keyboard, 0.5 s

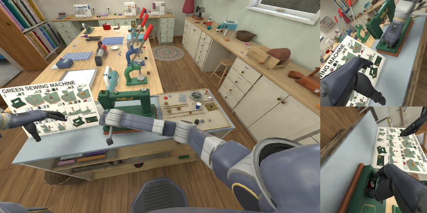R -289 568 344, 5 89 45, -99 0 11, 14, tips 15 27 125, 15 67 126, 6 44 74, -10 41 66, -22 39 59. L -507 450 243, 0 100 0, -45 0 -89, 96, tips 15 12 123, 21 -106 124, 4 -106 125, -13 -107 122, -28 -104 102. Base. Head -11 50. Camera 625, 0 76 64, 100 0 0

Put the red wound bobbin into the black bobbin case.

R> d2 r21 s6 x1
